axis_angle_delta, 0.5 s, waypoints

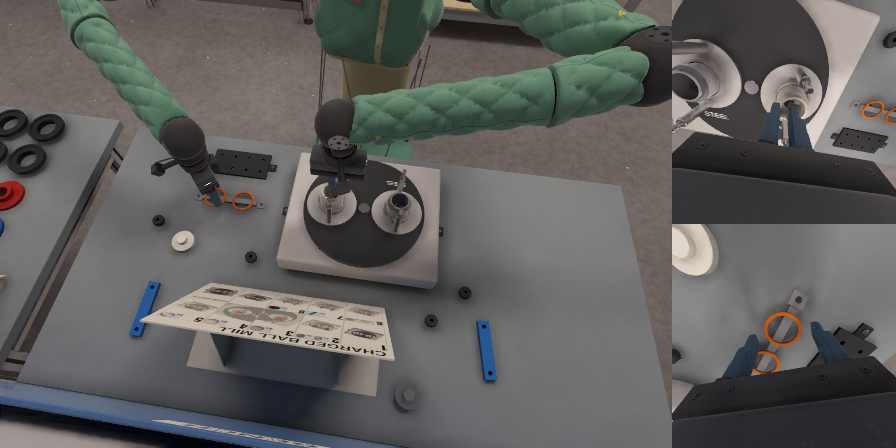R 713 -263 42, 0 0 -100, -67 -74 0, 72. L 684 74 166, 0 0 -100, 14 -99 0, 12. Base. Camera 1129 196 903, -43 -12 -89, -28 96 0

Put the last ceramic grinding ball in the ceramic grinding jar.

right position: 0.0 0.1 0.0
left position: -1.3 -2.8 -1.2; rotation: -0.97 0.26 -0.01 0.3; gripper: 0.0
base: 0.0 0.0 0.0
